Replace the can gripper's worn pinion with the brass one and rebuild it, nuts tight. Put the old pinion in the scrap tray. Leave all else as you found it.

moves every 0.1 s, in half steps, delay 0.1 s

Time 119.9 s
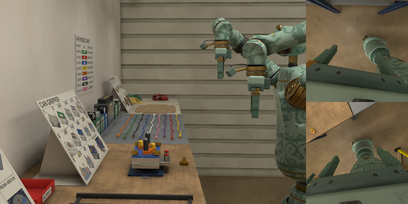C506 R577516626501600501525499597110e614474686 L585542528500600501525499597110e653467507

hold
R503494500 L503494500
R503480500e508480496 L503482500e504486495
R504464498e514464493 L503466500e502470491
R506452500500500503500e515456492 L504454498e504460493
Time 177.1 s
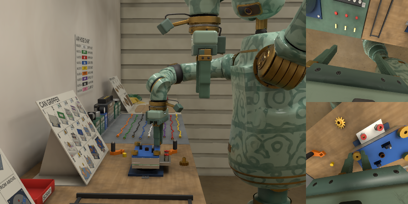C506 R507574555501600500488500401022e525508624 L526515431500600501508499600110e596442417

R497498500500394503500
R496498499500394503500
R496498499500394503500
R497498497500394503500
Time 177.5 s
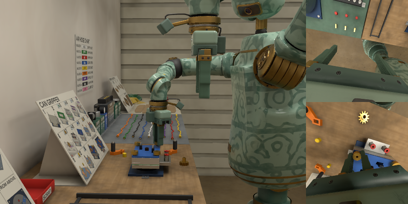C506 R507574555501600500563500423022e524501623 L526515431500600501508499600110e596442417

R497498497500394503500
R498498499500394503500
R498498499500394503500
R498500499502394501500
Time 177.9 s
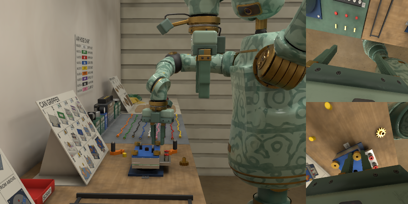C506 R506574556500600500600500492022e524496622 L526515431500600501508499600110e596442417

R498500499502394501500
R498500499500394503500
R498500499500394503500
R500500500502392501500
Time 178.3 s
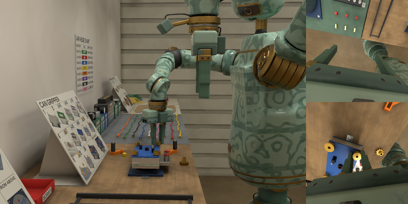C506 R506574556500600500574500567022e523491620 L526515431500600501508499600110e596442417

R500500500502394501500
R500500500500394503500
R500500500500394503500
R500500500502402501514
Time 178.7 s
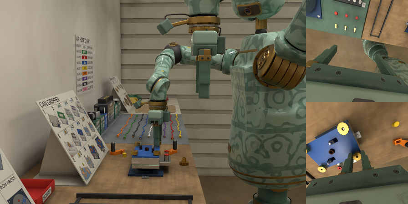C506 R506574555500600500502500600022e523487618 L526515430500600501508499600110e596442417

R502500501502438501510
hold
R500498500
R500498500500508500500
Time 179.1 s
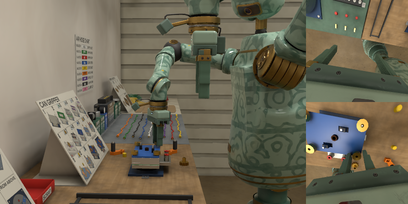C506 R506574556500600500466500594032e523485617 L526515431500600501508499600110e596442417

R500498500500546500500
R500500500498586499500
R500500500498602499500
R502500501500606500500
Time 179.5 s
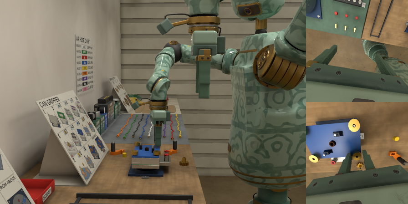C506 R506574555500600500509500600032e523488619 L526515430500600501508499600110e596442417

R502500501500608500500
R500498500499606502500
R501498498497606500500
R503500500498606499500
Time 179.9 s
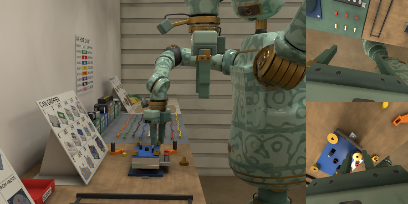C506 R506574555500600500578500562032e523492621 L526515431500600501508499600110e596442417

R502500501498606499500
R500498500500604500500
R501500498500606500500
R501500498500606500500
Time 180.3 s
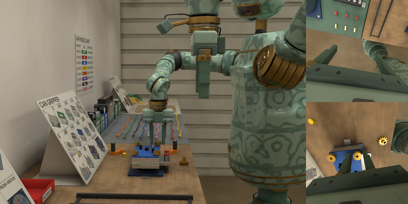C506 R506574555500600500599500486032e524497622 L526515431500600501508499600110e596442417

R500500500500606500500
R500500500500606500500
R501498498500606500500
R503498500500606500500
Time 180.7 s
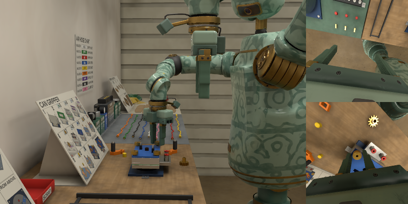C506 R506574555500600500558500419032e524502623 L526515431500600501508499600110e596442417

R502500501499606502500
R500500500499606502500
R501500498498604499500
R501500498498604499500
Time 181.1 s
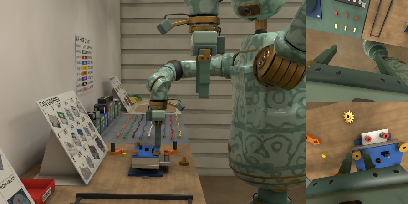C506 R506574555500600500481500402032e525509624 L526515431500600501508499600110e596442417

R500500500500606500500
R500500500500606500500
R500500500500606500500
R502500501500606500500
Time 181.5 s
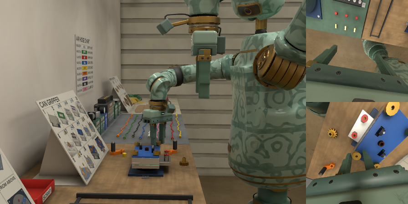C506 R506574555500600500416500446032e526515624 L526515431500600501508499600110e596442417

R502500501498606499500
R502500501498606499500
R500502500500604500500
R501502498500598500500e509538492
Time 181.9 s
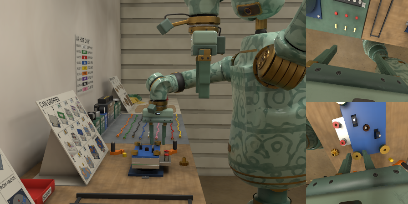C506 R506574555500600500403500524032e528522624 L526515431500600501508499600110e596442417

R501500498500560500500
R502500501500520500500
hold
R500500500500500500468
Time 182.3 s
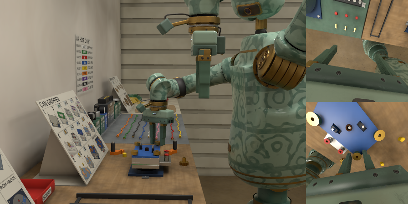C506 R506574555500600500418500558032e529526623 L526515431500600501508499600110e596442417

R501498498
hold
hold
hold
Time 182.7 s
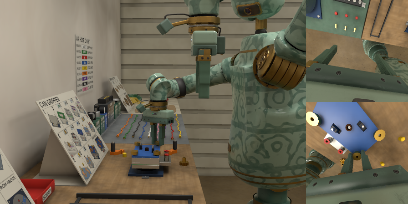C506 R506574555500600500418500558023e529526623 L526515431500600501508499600110e596442417

hold
R500498500500454500500
R500498500500408500500
R500498500502394501500
R500496500502394501500
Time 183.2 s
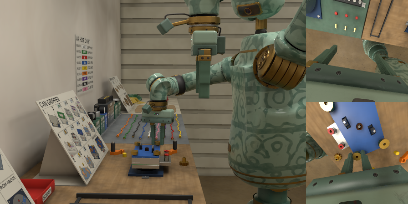C506 R506574555500600500400500507022e528521624 L526515431500600501508499600110e596442417

R500496500502396501500
R500496500502394501500
R500496500500394503500
R500496500500394503500
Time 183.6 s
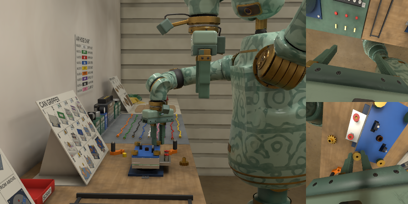C506 R506574555500600500426500433022e526514624 L526515431500600501508499600110e596442417

R497496500500394503500
R497496500500396503500
R497496500500396503500
R497496500500394503500
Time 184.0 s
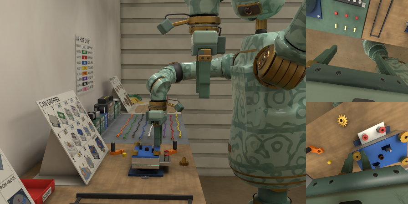C506 R506574555501600500497500400022e525507624 L526515431500600501508499600110e596442417

R497496500500392503500
R498496499500394503500
R498496499500394503500
R498498499500394503500
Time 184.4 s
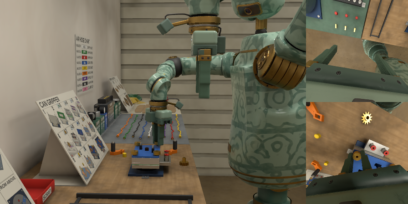C506 R506574555500600500571500429022e524501623 L526515431500600501508499600110e596442417

R498498499502394501500
R498498499502394501500
R498498499502394501500
R498498499502394501500
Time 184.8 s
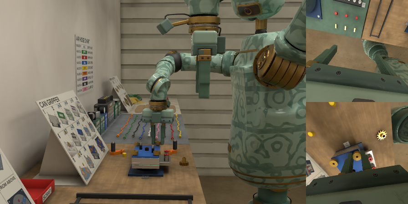C506 R506574556501600500600499502022e523495622 L526515431500600501508499600110e596442417

R498498499500394503500
R498498499500394503500
R500498500502394501500
R500498500502394501500
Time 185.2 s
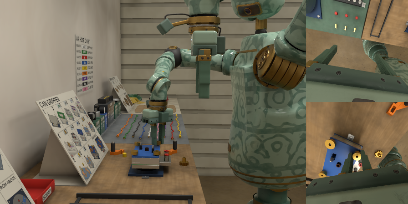C506 R506574555500600500567500574022e523490620 L526515431500600501508499600110e596442417

R500498500500394500500
R500500500500394500500
R500500500502394501500
R500498500502402501500
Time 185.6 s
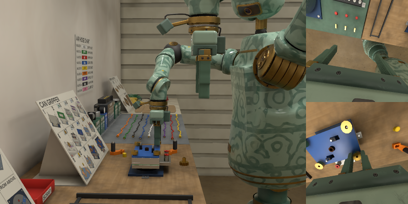C506 R506574555500600500492500600022e523486618 L526515431500600501508499600110e596442417

R502494501500440500500
R502492501500480500500
hold
R500498500
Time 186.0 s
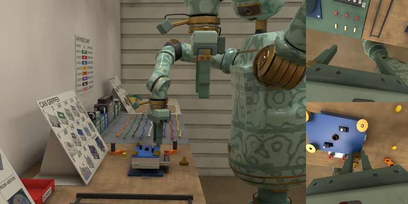C506 R506573556500600500466500594022e523484618 L526515431500600501508499600110e596442417

hold
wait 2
R502480501500504500500
R499468504500510500500
R493488523500520500500
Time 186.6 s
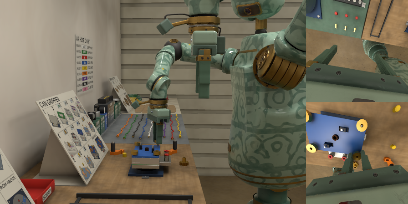C506 R506570556500600499468500595022e524482619 L526515431500600501508499600110e596442417

R485516545500530500500
R480538561500536500500
R479548569500538500500
R478552570500538500500
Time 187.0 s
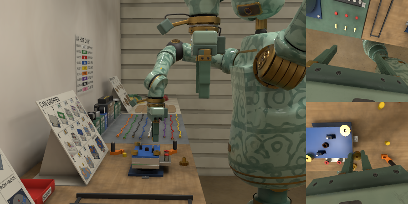C506 R503575566500600500491500600022e527487627 L526515431500600501508499600110e596442417

R479552566500536500500
R482554558502534501500
R486554548502530501500
R492544528500520500500
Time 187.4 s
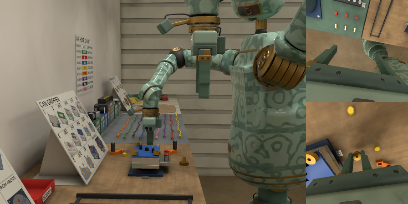C506 R498587580500600500518500598022e530495633 L526515431500600501508499600110e596442417

R498530506
R501516498
R500506500
hold
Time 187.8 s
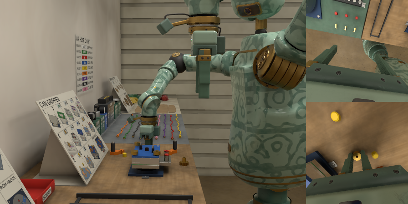C506 R498593582500600500524500597022e530498633 L526515430500600501508499600110e596442417

R500500500500500500515
R500500500500500500511
hold
hold
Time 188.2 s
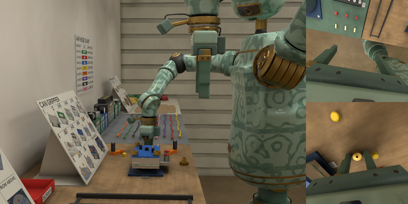C506 R498593582500600500524500597037e530498633 L526515431500600501508499600110e596442417

hold
hold
hold
hold
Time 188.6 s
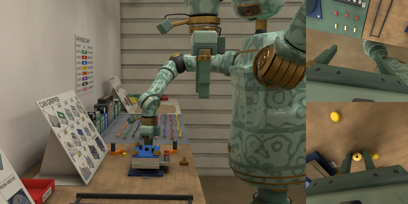C506 R498593582500600500524500597033e530498633 L526515431500600501508499600110e596442417

R501480498500504500500
R501458498500508500500
R499434492500518500500
R498418480500528500500
